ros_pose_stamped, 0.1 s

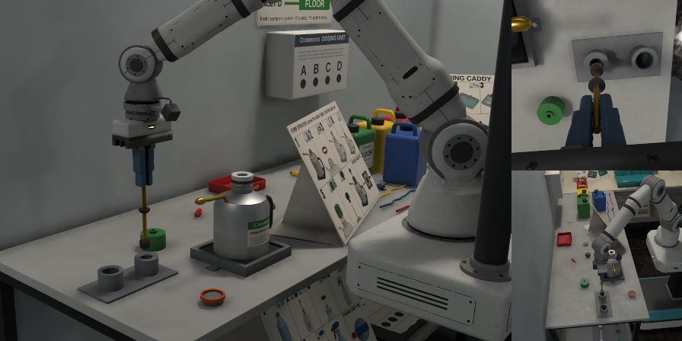R 535 337 960, 0 0 -100, 0 100 0, 7. Base. Camera -383 1139 1309, 60 -75 -26, -78 -63 2
pose: {position: {x: 0.5351, y: 0.3374, z: 0.9603}, orientation: {x: 0.000, y: 1.000, z: 0.000, w: 0.001}}
gripper: {position: 0.0068}
base: {forward: 0.0000, left: 0.0000, turn_left: 0.000}

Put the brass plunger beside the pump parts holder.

pose: {position: {x: 0.5318, y: 0.3364, z: 0.9420}, orientation: {x: 0.000, y: 1.000, z: 0.000, w: 0.001}}
gripper: {position: 0.0003}
